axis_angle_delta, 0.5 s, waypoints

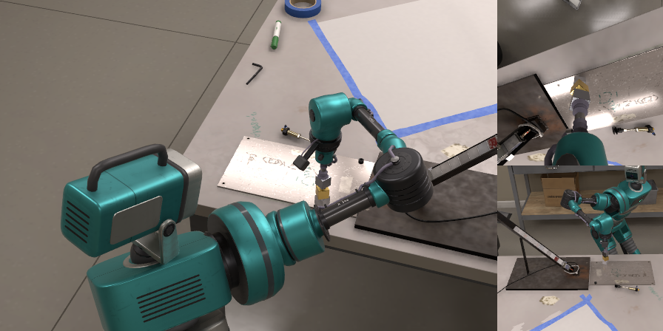R 283 -468 86, 0 0 -100, 77 64 0, 0. Camera -880 264 1333, 68 -32 -66, -44 -90 -2

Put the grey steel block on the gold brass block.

position: 0.0 0.1 -1.1; rotation: -0.94 -0.17 0.31 0.1; gripper: 4.0
